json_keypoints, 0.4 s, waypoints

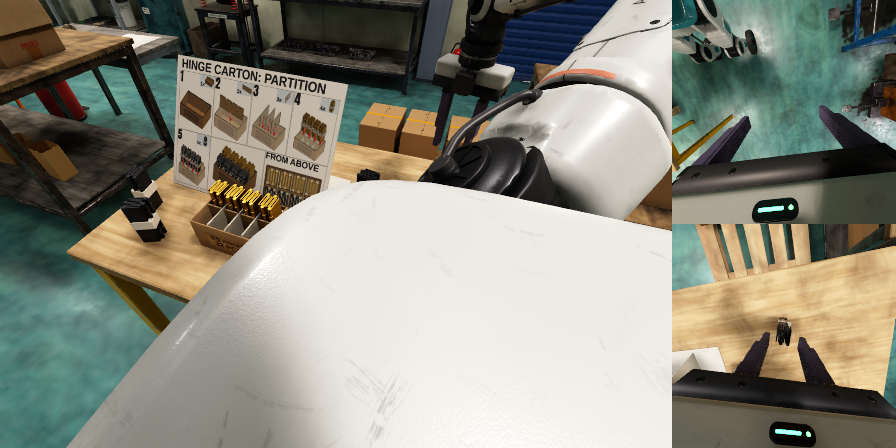R 66 -723 140, 0 1 -100, -95 32 0, 53. L 376 462 346, 0 0 -100, 0 100 0, 128. Base. Head -70 46. Camera 98 -76 504, 24 -65 -72, -94 -34 0
{"right": {"points": [66.2, -723.3, 259.6, 100.4, -734.4, 139.5, 31.6, -710.8, 139.8]}, "left": {"points": [375.6, 462.4, 465.7, 375.9, 536.1, 345.6, 375.8, 388.1, 345.9]}, "base": [0.0, 0.0, 0.000], "head": [-1.219, 0.802]}

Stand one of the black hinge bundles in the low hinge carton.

{"right": {"points": [66.5, -723.2, 252.3, 100.6, -734.7, 132.2, 31.7, -711.3, 132.4]}, "left": {"points": [375.4, 462.5, 465.7, 375.7, 536.3, 345.5, 375.7, 388.3, 345.8]}, "base": [0.2, 0.0, 0.000]}
